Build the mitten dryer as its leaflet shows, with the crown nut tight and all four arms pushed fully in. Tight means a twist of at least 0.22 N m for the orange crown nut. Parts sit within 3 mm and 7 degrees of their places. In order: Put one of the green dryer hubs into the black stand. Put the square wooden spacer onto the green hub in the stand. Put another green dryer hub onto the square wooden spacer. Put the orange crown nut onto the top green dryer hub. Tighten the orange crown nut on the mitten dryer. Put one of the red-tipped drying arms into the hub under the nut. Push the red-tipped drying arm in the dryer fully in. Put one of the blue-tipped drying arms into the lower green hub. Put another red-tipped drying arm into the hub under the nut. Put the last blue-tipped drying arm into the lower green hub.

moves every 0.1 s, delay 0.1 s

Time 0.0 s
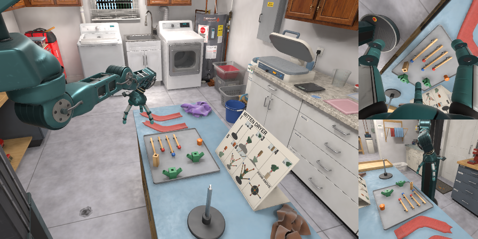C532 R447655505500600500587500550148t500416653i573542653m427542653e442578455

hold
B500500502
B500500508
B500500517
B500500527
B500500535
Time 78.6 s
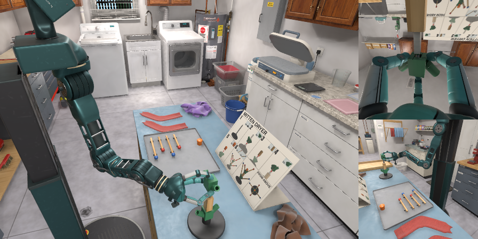C532 R528652384599502515488450586043t500471652i525514652m474515652e420664430

Ri480497493m520490492
Ri480497493m520490492
R501501500i480497493m520490492
R501502500i480497493m520490492
R500503500i480497493m520490492
R500503500i480497493m520490492
R500504500i480497493m520490492
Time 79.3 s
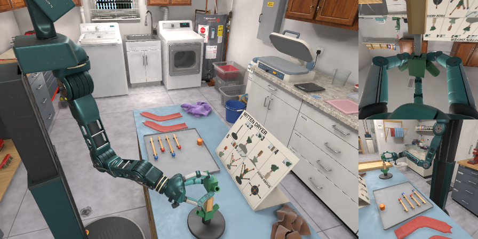C532 R529654384599502515488450586043t500471652i525514652m474515652e420664430

R500504501i480497493m520490492
R500504501i480497493m520490492
R500504500i480497493m520490492
R500504500i480497493m520490492
R500504500i480497493m520490492
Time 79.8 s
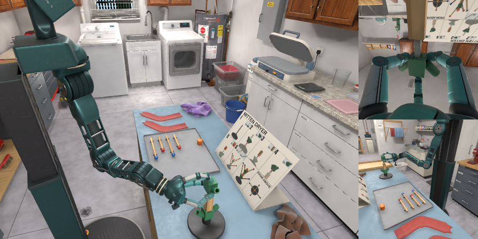C532 R529656384599502515488450586043t500471652i525514652m474515652e420664430

R500504500i480497493m520490492
R500504500i480497493m520490492
R500504500i480497493m520490492
R500504500i480497493m520490492
R500504500t499511496i480497493m520490492
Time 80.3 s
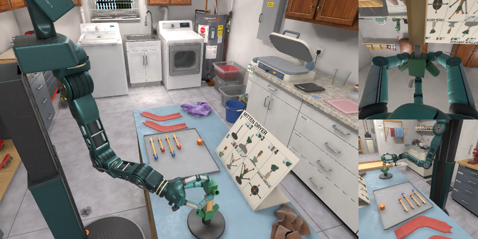C532 R529658384599502515488450586043t500471652i525514652m474515652e419664430

R499503500t499511496i480498493m520490492
R499502500t499511496i480498493m520490492
Rt499511496i480498493m520490492
Rt499511496i480498493m520490492
Rt499511496i480498493m520490492
Rt499511496i480498493m520490492
Rt499511496i480498493m520490492
Rt499511496i480498493m520491492
Rt499511495i480498493m520491492
R500499500t499511495i480498493m520491492
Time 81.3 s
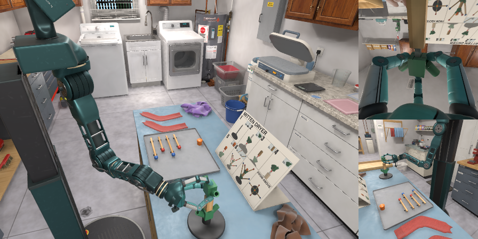C532 R529659384599502515488450586043t500471651i525514652m474515652e419664431

Rt499511496i480498493m520491492
Rt499511496i480498493m520491492
Rt499511496i480498493m520491492
Rm493504501
Rm491505502
Rm491505502
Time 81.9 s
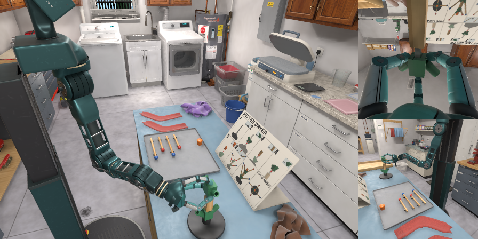C532 R529659384599502515488450586044t500471651i524514651m470518653e419664431

Rt500511496m490506502
Rm490506501
Ri486492494
Rm493504499
hold
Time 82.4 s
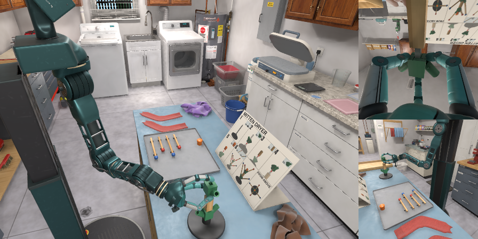C532 R529659384599502515488450586054t500471651i524514651m457525654e419664431

hold
hold
R499501500
R499503500
R499504500
R499505500
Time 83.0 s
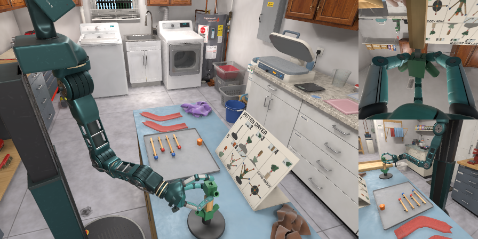C532 R529660384599502515488450586056t500471651i524514651m454526653e419664431

R499505500
R500506500
R500506500
R499505499
R499505499
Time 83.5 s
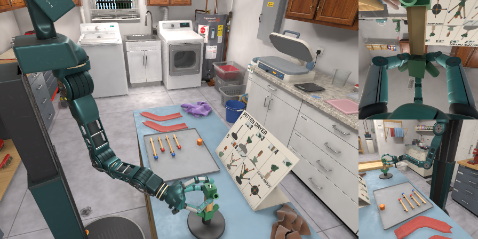C532 R529663384599502515488450586056t500471651i524514651m454526653e418665431

R499506500
R499504500
R499503499
hold
hold
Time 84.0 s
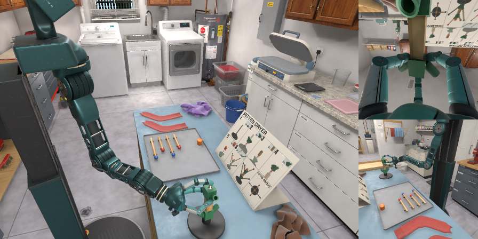C532 R529665384599502515488450586056t500472651i524514651m454526653e418665431

Rt500508497i489494496m495503499
Rt500503499i496498499m498501500
Rt500499500i501500500m501500500
Rm501499501
Rt500498500i501501499m500500501
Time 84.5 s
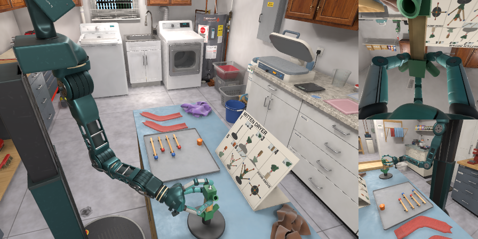C532 R529665384599502515488450586059t500470651i526515652m453527653e418665431

Rt500497500i501501500m498501500
Rt500492500i506504500m495503499
Rt500482501i518510500m490506499
Rt500478501i521512500m486508499
Rt500481501i518510500
Rm494503499
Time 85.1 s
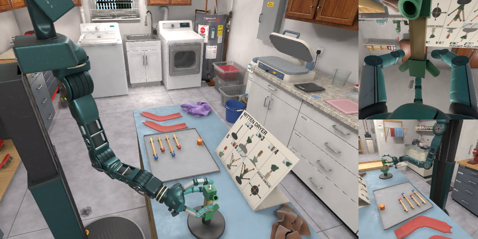C532 R528665384599502514489450586094t500450652i542525652m442534653e418665431

Rm499500499
Rm502499500
Rm503498500
Rm504498500
Rm504498500
Rm504498500
Rm504498500
R498499500m505497500
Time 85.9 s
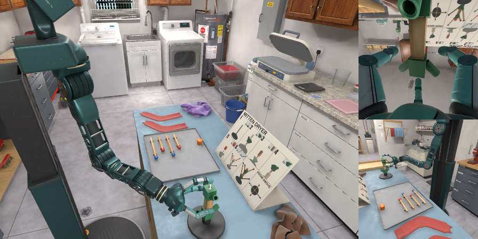C532 R528665384599502515488450586102t500443653i549528652m444533652e418665431

R490498499m505497500
R480497497m505497500
R472496497
R470496498498498500500
R476495504493494502500
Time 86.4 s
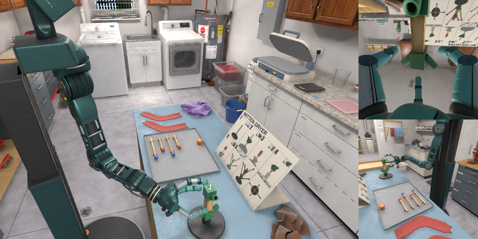C532 R518663383599503515488451586098t500443653i549528652m450529652e412666434

R485494510489490505500
R490494513488488506500
R492495513489489505500
R495497507
R498499502498498500500
